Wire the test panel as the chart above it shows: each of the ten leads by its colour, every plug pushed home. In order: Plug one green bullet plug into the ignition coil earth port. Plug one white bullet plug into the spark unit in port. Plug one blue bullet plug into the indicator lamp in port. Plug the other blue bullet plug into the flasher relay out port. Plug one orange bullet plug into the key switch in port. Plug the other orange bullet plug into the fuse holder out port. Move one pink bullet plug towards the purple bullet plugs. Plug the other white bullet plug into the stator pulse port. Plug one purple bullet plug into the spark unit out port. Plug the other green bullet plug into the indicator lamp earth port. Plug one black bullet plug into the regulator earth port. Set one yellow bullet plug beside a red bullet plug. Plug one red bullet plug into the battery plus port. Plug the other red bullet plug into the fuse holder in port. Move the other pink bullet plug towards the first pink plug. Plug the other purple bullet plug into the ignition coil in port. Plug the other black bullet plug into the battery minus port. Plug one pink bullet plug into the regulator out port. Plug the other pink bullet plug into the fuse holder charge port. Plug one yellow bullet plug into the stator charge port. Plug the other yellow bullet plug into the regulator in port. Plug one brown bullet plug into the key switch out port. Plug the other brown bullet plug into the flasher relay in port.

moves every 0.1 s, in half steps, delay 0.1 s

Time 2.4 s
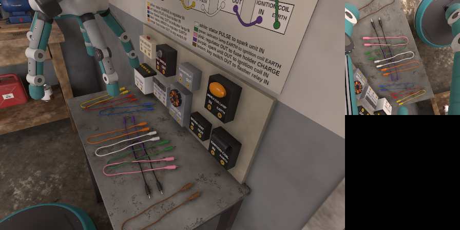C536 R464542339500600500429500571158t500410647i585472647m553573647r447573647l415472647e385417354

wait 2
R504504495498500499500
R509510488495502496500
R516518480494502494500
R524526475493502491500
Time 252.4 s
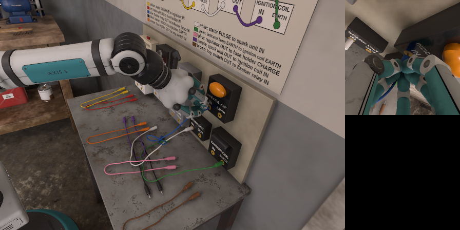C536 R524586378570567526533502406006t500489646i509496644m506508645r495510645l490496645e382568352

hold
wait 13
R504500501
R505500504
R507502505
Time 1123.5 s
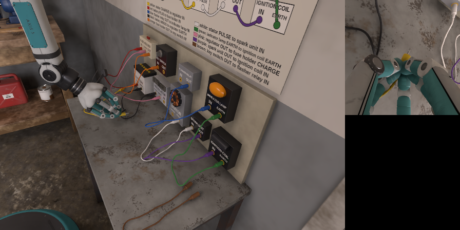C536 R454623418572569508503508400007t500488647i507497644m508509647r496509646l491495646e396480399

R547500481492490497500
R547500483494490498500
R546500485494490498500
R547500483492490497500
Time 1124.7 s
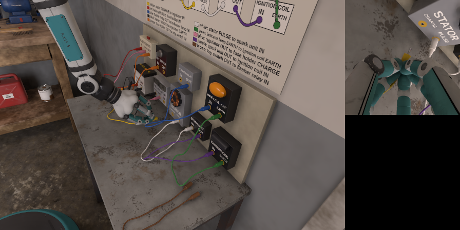C536 R485625415572567517527496404007t500488647i507497644m508509647r496509646l491495646e411487387

R533500514500494500500
R525498513
R516500508
hold
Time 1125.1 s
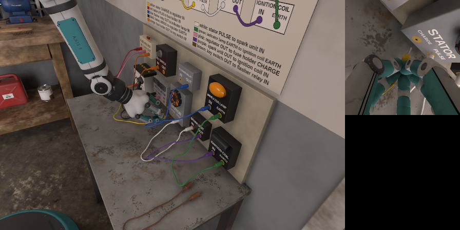C536 R493626418571567521532495405007t500488647i507497644m508509647r496509646l491495646e414490386

R500498500
hold
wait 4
R500498500
hold
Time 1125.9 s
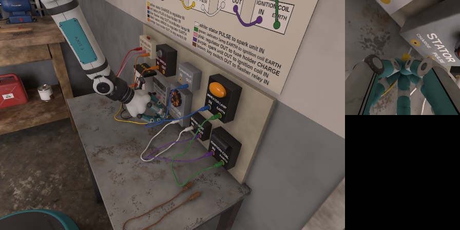C536 R494626419571567521532496405007t500488647i507497644m508509647r496509646l491495646e414491386

R498498499
hold
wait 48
R503496499
R504496499
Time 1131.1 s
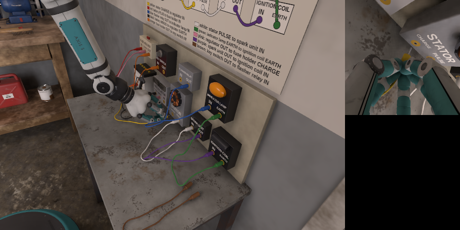C536 R494626419571567521532496405007t500488647i507497644m508509647r496509646l491495646e414491386

R504496499
R504496499
R504496499
R504496501
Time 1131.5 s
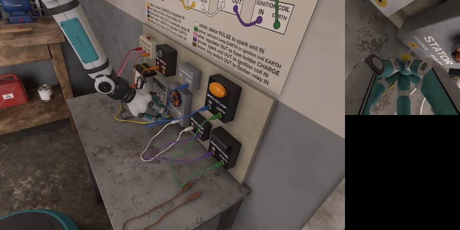C536 R496626419571567521532496405007t500488647i507497644m508509647r496509646l491495646e414491386

hold
hold
hold
hold
R501498498
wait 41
R501498498
R503498499
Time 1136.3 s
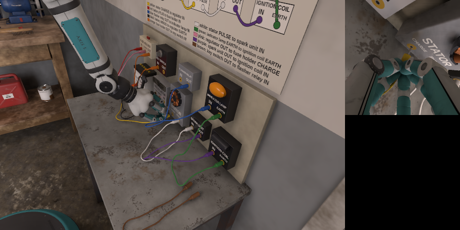C536 R496626420571567521532496405007t500488647i507497644m508509647r496509646l491495646e414491386

R502496501
R502496501
hold
R501498498
